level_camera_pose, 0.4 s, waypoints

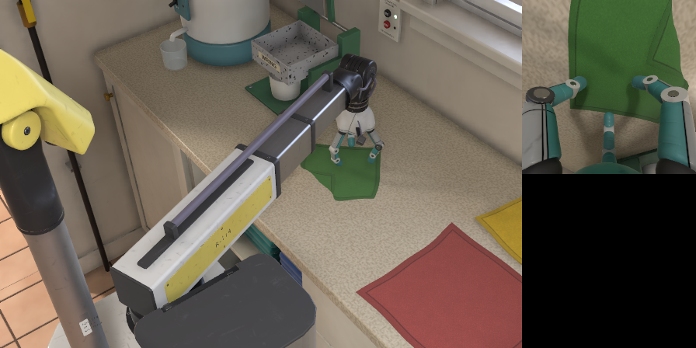R 160 1188 1360, 0 100 -1, -89 0 45, 74, tips 0 -45 146, 39 23 147, -38 22 146. Camera 2114, -4 67 74, 100 6 0
R540797590500600499411500545074t500500500i500500500m500500500

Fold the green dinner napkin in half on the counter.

R540799590500600499411500545075t500499500m499501500
